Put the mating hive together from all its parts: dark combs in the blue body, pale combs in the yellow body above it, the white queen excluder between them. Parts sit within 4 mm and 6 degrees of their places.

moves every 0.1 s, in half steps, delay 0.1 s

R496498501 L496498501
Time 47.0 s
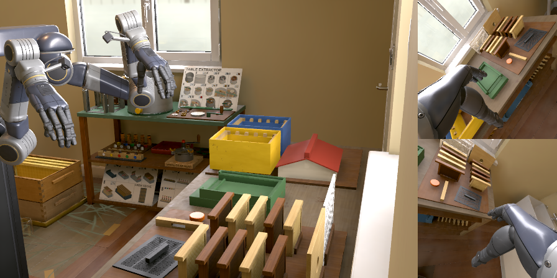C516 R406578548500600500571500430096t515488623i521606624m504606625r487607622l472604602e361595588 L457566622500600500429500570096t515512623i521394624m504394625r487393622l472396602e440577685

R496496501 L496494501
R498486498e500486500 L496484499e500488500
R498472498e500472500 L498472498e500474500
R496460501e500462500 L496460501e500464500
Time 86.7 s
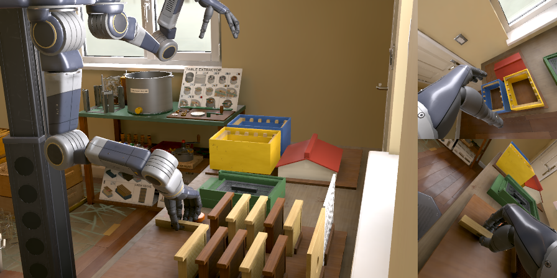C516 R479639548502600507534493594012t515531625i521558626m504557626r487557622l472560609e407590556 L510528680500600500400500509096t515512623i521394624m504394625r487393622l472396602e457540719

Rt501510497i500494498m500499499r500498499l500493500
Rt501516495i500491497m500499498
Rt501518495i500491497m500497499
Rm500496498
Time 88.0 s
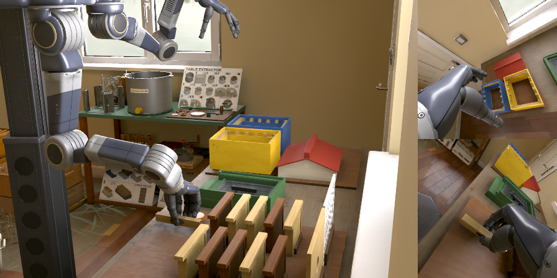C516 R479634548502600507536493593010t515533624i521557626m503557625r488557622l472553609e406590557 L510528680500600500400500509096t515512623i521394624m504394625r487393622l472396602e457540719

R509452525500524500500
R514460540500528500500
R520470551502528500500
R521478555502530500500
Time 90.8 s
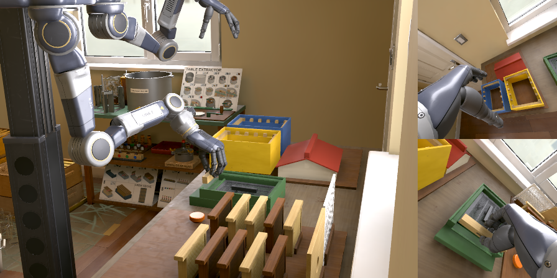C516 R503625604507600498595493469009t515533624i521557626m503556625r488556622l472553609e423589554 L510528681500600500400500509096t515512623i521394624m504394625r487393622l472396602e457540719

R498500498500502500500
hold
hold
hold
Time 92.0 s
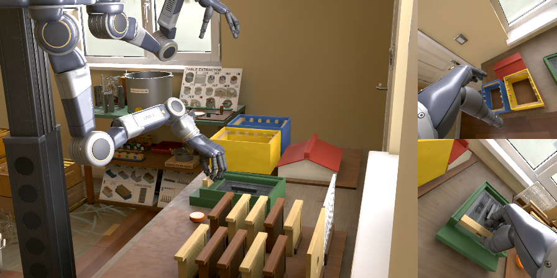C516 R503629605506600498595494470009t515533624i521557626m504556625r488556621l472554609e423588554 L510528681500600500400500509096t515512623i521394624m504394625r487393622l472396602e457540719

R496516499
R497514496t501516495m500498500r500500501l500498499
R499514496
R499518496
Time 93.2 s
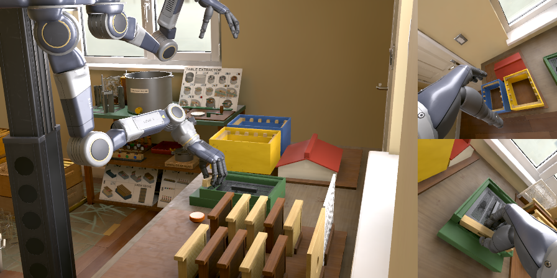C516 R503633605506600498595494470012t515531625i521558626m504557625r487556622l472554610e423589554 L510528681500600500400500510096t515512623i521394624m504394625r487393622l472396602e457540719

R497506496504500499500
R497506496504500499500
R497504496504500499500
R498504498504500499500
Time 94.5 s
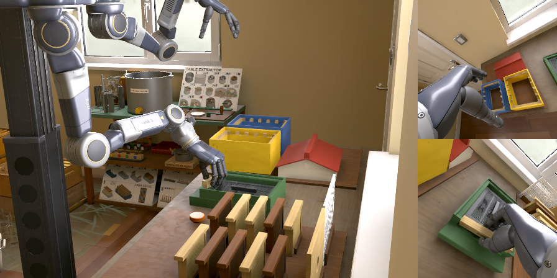C516 R503633605507600502595494469014t515529625i521559627m504557625r487557622l472554610e421589553 L510528681500600500400500509096t515512623i521394624m504394625r487393622l472396602e457540719

Rt500493499i500511499m500510501r500511500l499511500
Rt500493500i500510500m500512502r500511500l500512500
Rt500498500i500507500m500515502
Ri500502500m500505500l500508500
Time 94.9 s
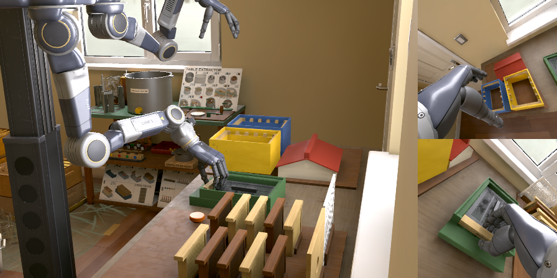C516 R503634605507600502595494469029t515523624i521568625m504565625r487566622l472564609e421589553 L510528681500600500400500509096t515512623i521394624m504394625r487393622l472396602e457540719

Rl500505500
Rm500498500
Rt500501500
hold
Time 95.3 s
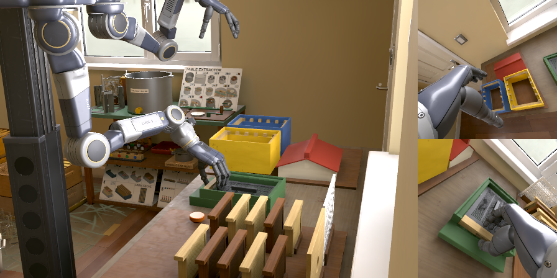C516 R503634605507600502595494469031t515524624i521570625m504570625r487570622l472572609e421589553 L510528681500600500400500509096t515512623i521394624m504394625r487393622l472396602e457540719

Rm500499500
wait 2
R498482498i500499500l500499500 L502508487500508500500t500492501i500508501m500508500r500508500l500506503e493500503
R500462500 L506520476500516500500t500489501i500512501m500512500r500512500l500509505e483498509
R502448500500498500500 L508534466502524502500t500489501i500513501m500512500r500512500e478498512
R502442498500494500500 L510542457502530502500t500488500i500511500m500512500r500512500l501506503e478498512
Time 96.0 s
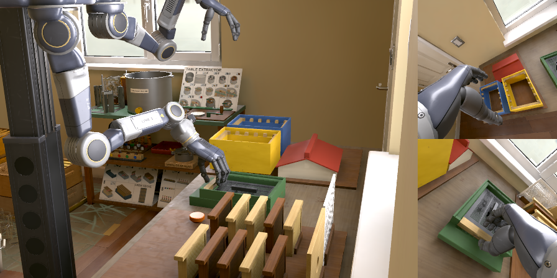C516 R503629605507600502595494470030t515524624i521569625m504569625r487570622l473571609e422589553 L511531677499600500402499518085t515503624i521404626m504403625r488403622l472402606e454539721

R500448492498484500500 L511546453500532502500t500488500i500511500m500512500r500512500l501508503e485504507
R502460487498476502500 L511546451500532502500t500488500i500511500m500512500r500512500l501510502
R505466483499472504500 L511546451500534502500t500488500i500511500m500512500r500512500l500511501
R508470478497470505500 L511546451500534500500t500489500i500512500m500512500r500512500l500512500
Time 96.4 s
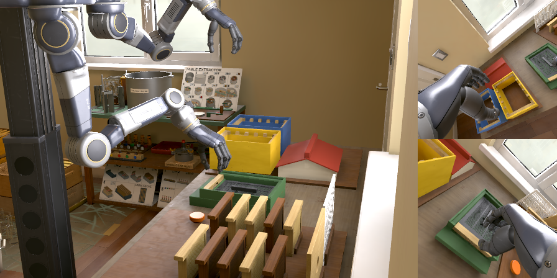C516 R504619604506600502598495480030t515524624i521569625m504569625r487570622l473571609e421589553 L514541669497600502408497538060t515491624i521416626m504416625r488415622l473411609e453541721

R509476474497472505500 L511546453500534500500t500490500i500512500m500512500r500512500l500512500
R511478471499472504500 L511544453502534502500t500491500i500506500m500505500r500505500l500506500
R512478469499470504500 L511542453502532502500t500498500i500504500m500504500r500504500l500505500e517514482
R512480469499470504500 L511542453500532502500t500497500m500502500l500503500
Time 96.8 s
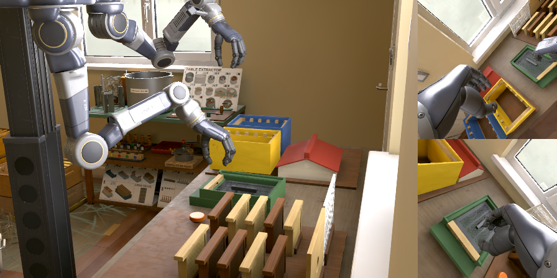C516 R506613599502600501600498502030t515524624i521569625m504569625r487570622l473571609e420589552 L517551659497600503421495561034t515479624i521430626m504429625r488429622l473425609e456547716

R510484469499472504500 L512544455500532502500i500503500
R510484469497472505500 L514546455502534500500t500493499i500504499m500503500
R509486474496472503500 L514546455502534500500t500498500i500500499m500501500l500501500
R508488478498472502500 L512544457500532502500i500498500e522518467
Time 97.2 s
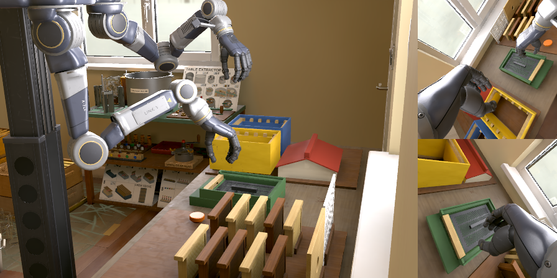C516 R509610592498600500597502524030t515524624i521569625m504569625r487570622l473571609e422589551 L520561649496600505439494579028t515475624i521433625m504431625r488430622l473428609e460550711

R508486480498470502500 L510544457500532502500m500499500
R506486480496470503500 L510544457502534500500t500501500
R507488482496472503500 L508544458504534497500
R507488482498472502500 L508544458502532498500
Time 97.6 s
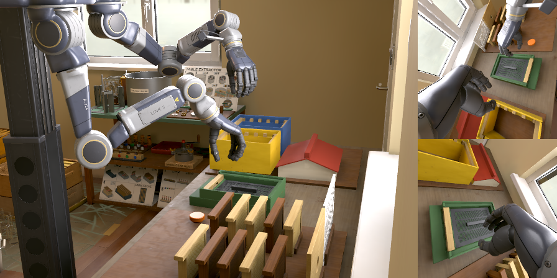C516 R511607588497600497589505545030t515524624i521569625m504569625r487570622l473571609e426587549 L523571640497600508461492592028t515475624i521431625m504432625r488430622l473429609e465553705

R507488482498472502500 L510542457502532500500
R505488483497472505500 L510540457502532500500
R507488482496472503500 L510540459502534500500
R507488482498472502500 L511544461502534500500
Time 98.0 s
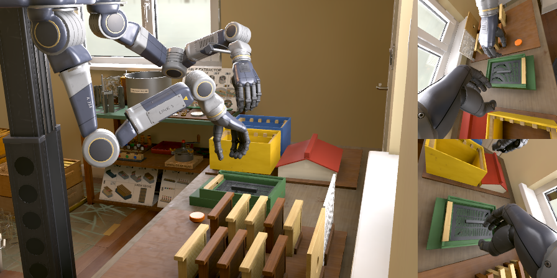C516 R513604584495600493575508566030t515524624i521569625m504569625r487570622l473571609e433585546 L526582629500600510489490599029t515475624i521431625m504431625r488430622l473429609e472553696

R505492485498470502500 L509544462504532499500
R506492487498470502500 L508542460504532499500
R506492487498472502500 L508542460502534500500
R506494487496472503500 L509542462502532500500
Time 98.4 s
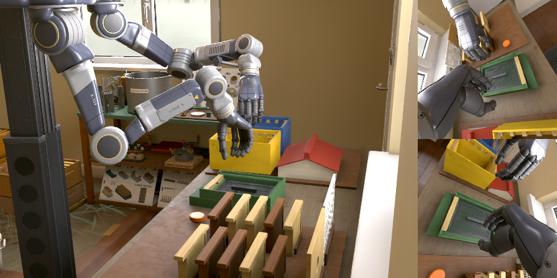C516 R515602580495599491558510581030t515524624i521569625m504569625r487570622l473571609e440582543 L529592621502599512514487598029t515475624i521431625m504431625r488430622l473429609e478552686

R506496489496474503500 L508538466502530500500e526486458
R504498491498478502500 L507530472502526500500
R501498494498484502500 L504522479500518498500
R501498496498490500500 L501514485500512498500
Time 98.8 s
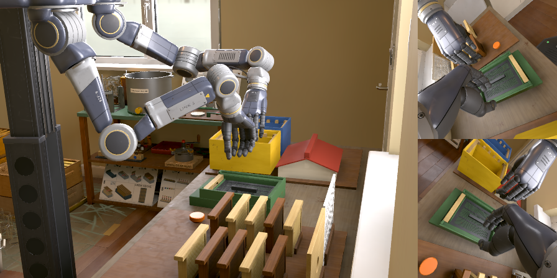C516 R517602578495599488544513589030t515524624i521569625m504569625r487570622l473571609e444580542 L531600614504599513533486593029t515475624i521431625m504431625r488430622l473429609e483550680

R500500498500494500500 L498508492500506500500
L498500498500502500500
R498498500 L496498501
hold
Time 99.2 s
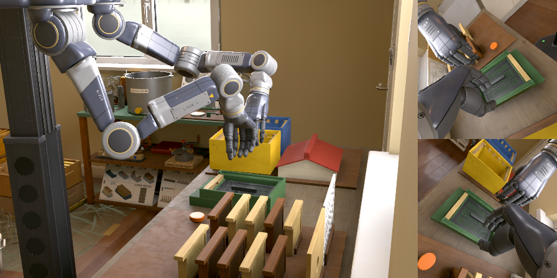C516 R517602577495599487539513591030t515524624i521569625m504569625r487570622l473571609e445579541 L532602612505599513539486591029t515475624i521431625m504431625r488430622l473429609e484550677

hold
B501504500
B502511501
B503520502
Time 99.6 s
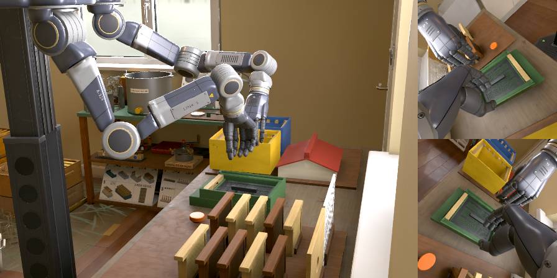C516 R517602578495599488539513591030t515524624i521569625m504569625r487570622l473571609e446579543 L532602613506599513539486591029t515475624i521431625m504431625r488430622l473429609e484550679

B503528502
B504535503
B506542503
B507548504
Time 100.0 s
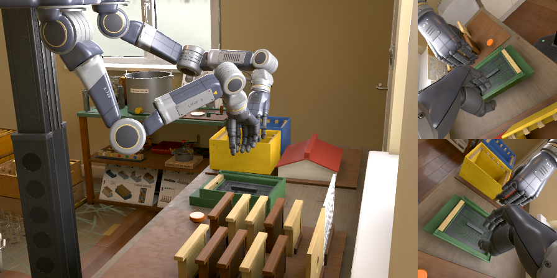C516 R521602593495599488538513592030t515524624i521569625m504569625r487570622l473571609e450579558 L535602628505599513538486591029t515475624i521431625m504431625r488430622l473429609e487550694

B507553504
B508557504
B509561505
B509564505
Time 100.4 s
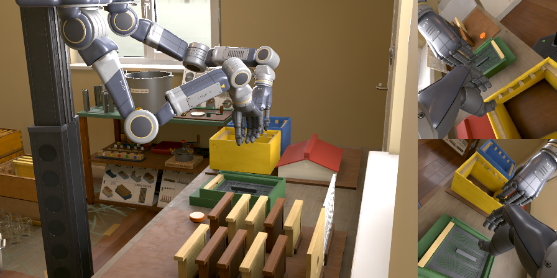C516 R526602614495599488537513592030t515524624i521569625m504569625r487570622l473571609e455579577 L540602649505599513537486592029t515475624i521431625m504431625r488430622l473429609e490550713

B509565505
B509566505
B509566505
B509565505
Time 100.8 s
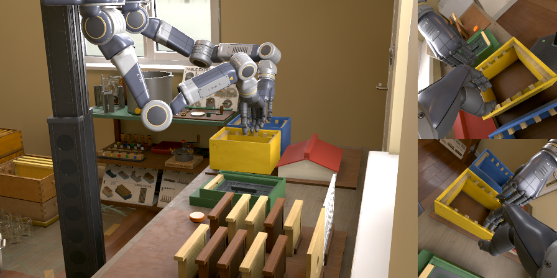C516 R533602649496599487535513593030t515524624i521569625m504569625r487570622l473571609e463579613 L547602684505599513535486592029t515475624i521431625m504431625r488430622l473429609e496550750

B508562505
B508559505
B508554504
B507549504
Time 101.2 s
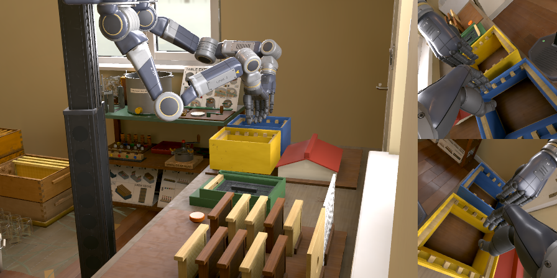C516 R538602674496599487534514593030t515524624i521569625m504569625r487570622l473571609e468579634 L551602710505599513534486593029t515475624i521431625m504431625r488430622l473429609e499550771

B506544504
B505537503
B504530502
B503523502
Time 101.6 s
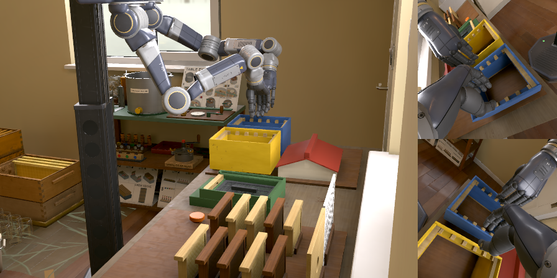C516 R542602696496599487533514593030t515524624i521569625m504569625r487570622l473571609e472579654 L555602731505599513533486593029t515475624i521431625m504431625r488430622l473429609e502550792

B502515501
hold
hold
hold
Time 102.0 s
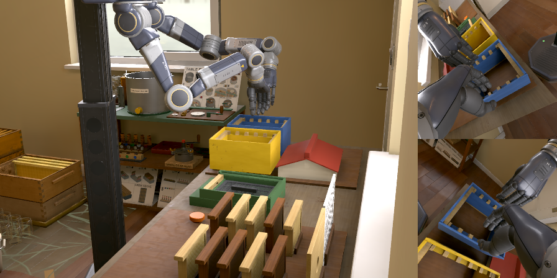C516 R543602703496599487533514593030t515524624i521569625m504569625r487570622l473571609e474580661 L556602739505599513533486593029t515475624i521431625m504431625r488430622l473429609e503550799

hold
hold
hold
R498504500 L498504500
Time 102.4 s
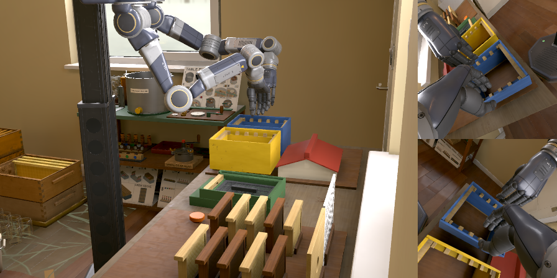C516 R543602702496599487533513593030t515524624i521569625m504569625r487570622l473571609e474579661 L555602737505599513533486593029t515475624i521431625m504431625r488430622l473429609e503550799

R499510494 L497510494
R500518490 L496516489
R500522490 L496520489500502500500
R501524494498502500500 L496522491
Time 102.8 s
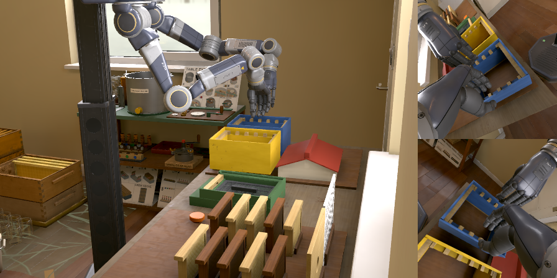C516 R543605701496599487533513593030t515524624i521569625m504569625r487570622l473571609e472580661 L555605736505599513533486593029t515475624i521431625m504431625r488430622l473429609e503551797

R499526496 L499524494
R498526498 L498524498
R498524498 L496524501
R498524498 L498526500
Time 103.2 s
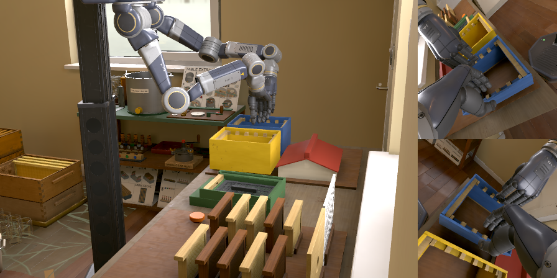C516 R544610700495599486534514593030t515524624i521569625m504569625r487570622l473571609e471581661 L555610735504599513534486593029t515475624i521431625m504431625r488430622l473429609e503553796

R498524498 L500526500
R498524500 L498524498
R496524501 L496524499
R496522503 L496522499
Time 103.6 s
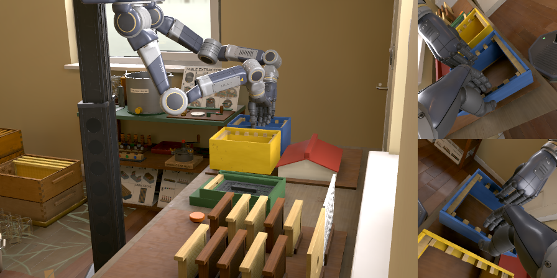C516 R544616700495599486534514593030t515524624i521569625m504569625r487570622l473571609e469582661 L556616735505599513534486593029t515475624i521431625m504431625r488430622l473429609e502555794

R498518500500500500500 L498518500
R498514500 L498512500
R498510500 L498508498
hold
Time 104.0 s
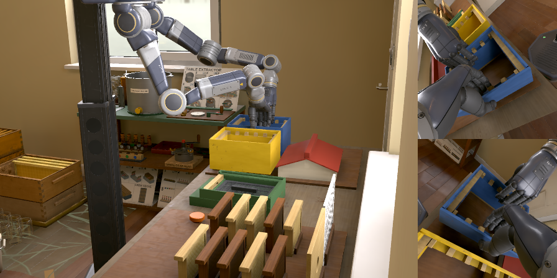C516 R544620700495599486534514593030t515524624i521569625m504569625r487570622l473571609e468582662 L555620735505599513534486593029t515475624i521431625m504431625r488430622l473429609e502556793

L498500500
hold
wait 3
L496498499
L494496499
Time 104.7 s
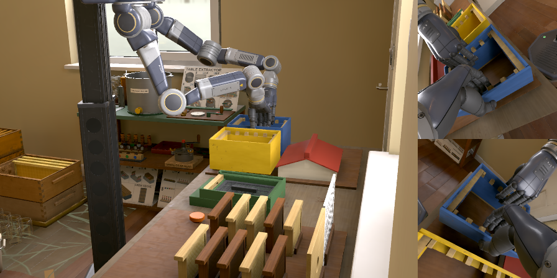C516 R544621700495599486534514593030t515524624i521569625m504569625r487570622l473571609e468582662 L556621735505599513534486593029t515475624i521431625m504431625r488430622l473429609e502556792

hold
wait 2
Rt500505500i500495500m500495500r500494500l500495500 Lt500495500i500505500m500505500r500505500l500505500
hold
Rt500505500i500495500m500495500r500494500l500495500 Lt500495500i500506500m500505500r500505500l500505500
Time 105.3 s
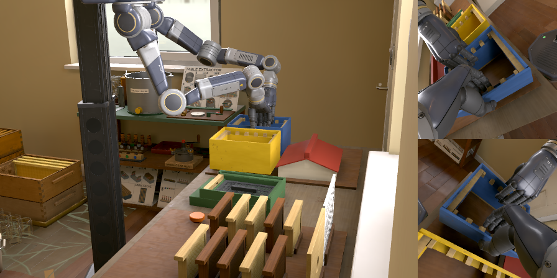C516 R544621700495599486534514593028t515525624i521568626m504568625r487569622l472570609e468582662 L555621735505599513534486593027t515474624i521432626m504432625r488431622l473430609e501556793

Rt500499500i500494500m500495500r500494500l500495500 Lt500496500i500506500m500505500r500505500l500505500
Ri500495500m500495500r500494500l500495500 Lt500496500i500506500m500505500r500505500l500505500
Ri500494500m500495500r500494500l500494500 Lt500496500i500501500m500501500r500505500l500505500
Ri500494500m500495500r500494499l500494500 Lt500495499i500504499m500502499r500506500l500506500
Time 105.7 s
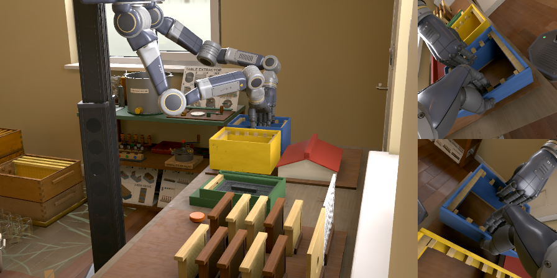C516 R544621700495599487534514593020t515527625i521560626m504561625r487560622l473563609e468582662 L555620735505599513534486593016t515469625i521438626m504438626r488438622l472437609e501556793

Ri500494500m500495500r500494499l500494500 Lt501483494i499510496m500505497r500503499
Ri500499499m500495500r500499499l500494500 Lt503473488i499516494m500509496r501505498
Rt501509498i499495498m500499499r501498499 Lt503471487i499517493m500509496r501507497
Rt502521494i499490496m500497498r501497499 Lt503471487i499518493m501510496r501506498l500501500
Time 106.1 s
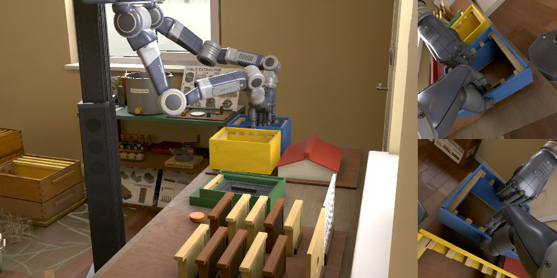C516 R544621700495599487533514593017t515525625i521557626m504556626r487556622l472555610e468582662 L555621735505599513534487593013t515467624i521439625m504439625r488439622l472442609e501556793

Rt503531489i499484494m501494496r501496499
Rt503531488i499483493m501492496
Rt503531488i498481492m501491496r501495498l500499500
hold
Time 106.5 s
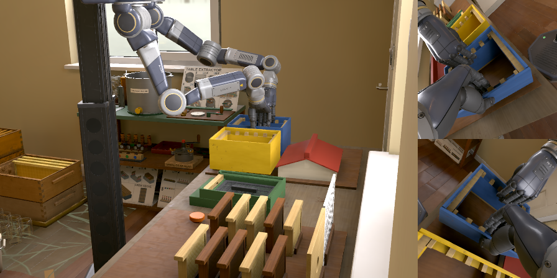C516 R544621700495599487534514593013t515529624i521556626m504557625r488557622l473554609e468582662 L555621735505599513534487593013t515467624i520439625m505439625r488439622l472443609e501556793

hold
Rl500499500
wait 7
R498492498t502531488i503480492r500495498 L498490502
R498482500 L500480502
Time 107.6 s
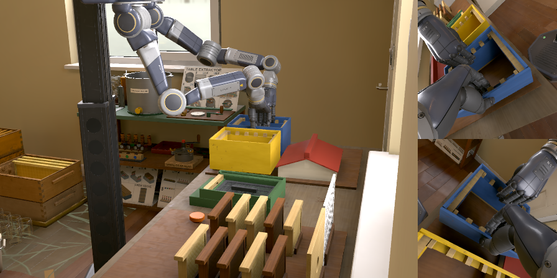C516 R544621700495599487533514593013t515529624i516556625m505557625r488556622l473552609e468582662 L555621735505599513534487593013t515467624i520439625m505439625r488439622l472443609e501556793

R498470500 L500468502
R496464499i496485493 L498460500e508482511
R496460499 L498456500
R496458499 L498456502
